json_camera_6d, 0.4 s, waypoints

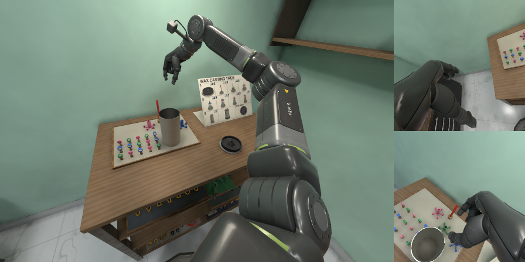R -119 -228 578, -26 85 46, -68 -50 54, 25, tips 15 19 125, 15 74 125, 7 44 74, -10 40 66, -22 39 60. L -283 -55 71, -6 77 63, 75 46 -48, 96, tips 15 12 123, 21 -106 124, 4 -106 125, -13 -107 122, -28 -104 102. Head -49 37. Camera 531, 6 -77 -64
{"right": {"position": [-0.119, -0.228, 0.578], "rotation": [-0.683, 0.170, -0.710, -0.681, -0.499, 0.535], "gripper": 0.025, "thumb": [0.015, 0.019, 0.125], "index": [0.015, 0.074, 0.125], "middle": [0.007, 0.044, 0.074], "ring": [-0.010, 0.040, 0.066], "little": [-0.022, 0.039, 0.060]}, "left": {"position": [-0.283, -0.055, 0.071], "rotation": [0.658, -0.446, 0.607, 0.750, 0.455, -0.479], "gripper": 0.096, "thumb": [0.015, 0.012, 0.123], "index": [0.021, -0.106, 0.124], "middle": [0.004, -0.106, 0.125], "ring": [-0.013, -0.107, 0.122], "little": [-0.028, -0.104, 0.102]}, "head": [-0.854, 0.639]}

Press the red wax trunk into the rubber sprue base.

{"right": {"position": [-0.161, -0.172, 0.729], "rotation": [-0.795, -0.222, -0.565, -0.332, -0.620, 0.711], "gripper": 0.025, "thumb": [0.015, 0.019, 0.125], "index": [0.015, 0.074, 0.125], "middle": [0.007, 0.044, 0.074], "ring": [-0.010, 0.040, 0.065], "little": [-0.021, 0.040, 0.059]}, "left": {"position": [-0.282, -0.055, 0.072], "rotation": [0.658, -0.446, 0.607, 0.751, 0.455, -0.479], "gripper": 0.096, "thumb": [0.015, 0.012, 0.123], "index": [0.021, -0.106, 0.124], "middle": [0.004, -0.106, 0.125], "ring": [-0.013, -0.107, 0.122], "little": [-0.028, -0.104, 0.102]}, "head": [-0.853, 0.639]}
